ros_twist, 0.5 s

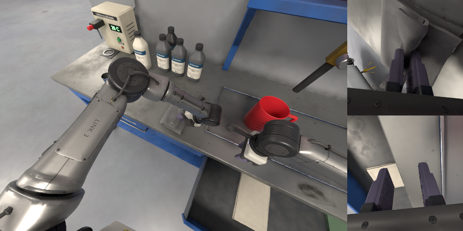R 410 -195 980, 0 2 -100, 98 -20 0, 38. L 514 85 923, 9 74 -67, -9 -67 -74, 9. Base. Head 20 59. Camera 223 22 1440, 48 17 -86, 33 -94 0

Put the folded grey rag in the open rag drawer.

right_twist: {linear: {x: 0.000, y: 0.000, z: 0.000}, angular: {x: 0.00, y: 0.00, z: 0.00}}
right_gripper: {position: 0.038}
left_twist: {linear: {x: 0.000, y: 0.000, z: 0.000}, angular: {x: 0.00, y: 0.00, z: 0.00}}
left_gripper: {position: 0.038}
cmd_vel: {linear: {x: 0.000, y: 0.000}, angular: {z: 0.000}}
head: {pan: 0.00, tilt: 0.00}
